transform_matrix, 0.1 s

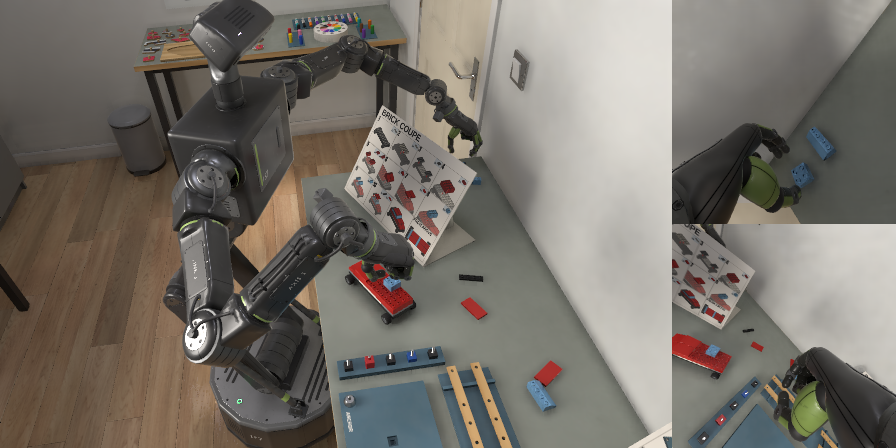R 442 -269 325, 0 0 -100, 77 64 0, 0, tips 17 37 106, 18 57 108, 6 43 74, -10 40 66, -22 39 60. L 523 545 80, -1 0 -100, -100 -4 1, 48, tips 16 -16 125, 24 -78 125, 6 -78 125, -10 -40 66, -21 -39 59. Base. Camera 567 -907 1061, -24 70 -68, 96 28 -5
right matrix: -0.643 0.766 -0.005 0.442 0.766 0.643 0.002 -0.269 0.005 -0.003 -1.000 0.325; gripper: 0.000; thumb: 0.017 0.037 0.106; index: 0.018 0.057 0.108; middle: 0.006 0.043 0.074; ring: -0.010 0.040 0.066; little: -0.022 0.039 0.060
left matrix: 0.044 -0.999 -0.009 0.523 -0.999 -0.044 -0.003 0.545 0.003 0.009 -1.000 0.080; gripper: 0.048; thumb: 0.016 -0.016 0.125; index: 0.024 -0.078 0.125; middle: 0.006 -0.078 0.125; ring: -0.010 -0.040 0.066; little: -0.021 -0.039 0.059
base: 0.000 0.000 0.000

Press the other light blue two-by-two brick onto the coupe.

right matrix: -0.643 0.766 -0.005 0.441 0.766 0.643 0.002 -0.269 0.005 -0.003 -1.000 0.325; thumb: 0.018 0.036 0.107; middle: 0.006 0.043 0.075; little: -0.021 0.039 0.059
left matrix: 0.045 -0.999 -0.005 0.524 -0.999 -0.045 0.000 0.548 0.000 0.005 -1.000 0.068; thumb: 0.015 -0.016 0.125; index: 0.023 -0.079 0.125; middle: 0.006 -0.079 0.125
